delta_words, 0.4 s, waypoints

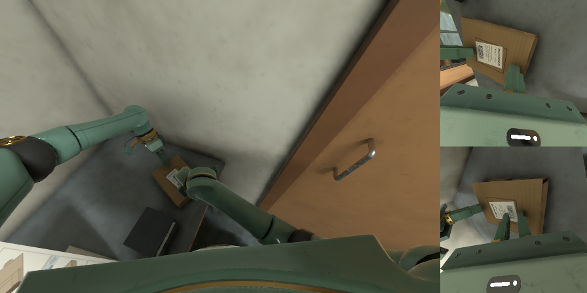R -138 575 246, -43 83 36, 64 56 -53, 17. L -227 577 337, 31 89 -33, -61 46 65, 0. Base. Head -5 54. Camera 1433, 0 81 59, 100 0 0

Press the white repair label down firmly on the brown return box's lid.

R left 3 down 1 away 3 tipnear 5 tipright 6 open 4 L right 1 down 2 near 1 tipaway 0 open 1 B500500499 E503500
